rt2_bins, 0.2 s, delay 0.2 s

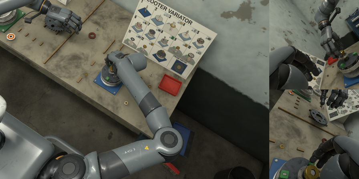R 575 -59 132, -1 -1 -100, 36 93 -1, 44, tips 17 16 124, 26 77 125, 6 77 125, -13 41 66. L 599 190 186, 16 -51 -84, -25 81 -54, 31, tips 17 -23 123, 26 -70 124, 6 -71 125, -15 -71 121. Base. Camera 103 -277 1106, 41 7 -91, 52 -84 17

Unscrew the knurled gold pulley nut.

0 128 128 128 129 128 66 136 128 128 128 128 128 128 128 128 128 128 128 128 128 128 128 128 128 128 173 128 128 128 128 128 128 128 128 128 128 128 128 128 128 128
